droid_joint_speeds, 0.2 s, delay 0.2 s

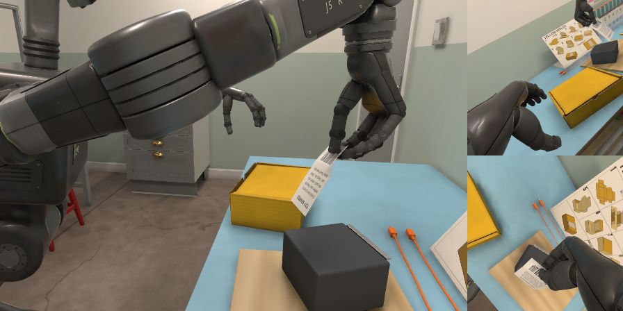R joints 122 49 -90 69 95 -106 25, 529 -362 228, -53 4 -85, 85 -7 -53, 0, tips 14 43 123, 17 53 125, 3 51 125, -13 47 122, -28 49 109. L joints 65 41 -32 112 76 -72 14, 519 101 169, 9 -38 -92, -71 63 -32, 76, tips 15 -1 124, 21 -93 125, 4 -93 125, -13 -93 122, -27 -93 108. Torso joints 183. Base. Camera 260 -775 356, 24 93 -29, 97 -25 0

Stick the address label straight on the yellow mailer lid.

[0.12, -0.27, -0.12, 0.16, 0.19, 0.06, 0.82, 1.00, 0.000, 0.000, 0.000, 0.000, 0.000, 0.000, 0.000, 0.000, 0.000, 0.000, 0.000, 0.000, 0.000, 0.000, 0.000, -0.29, -0.10, -0.07, 0.43, -0.50, 0.33, 0.11, 0.07, 0.000, 0.015, 0.000, -0.002, -0.015, 0.000, 0.000, -0.015, 0.000, 0.000, -0.016, 0.000, 0.000, -0.015, -0.007, -0.010, 0.000, 0.000, 0.00]
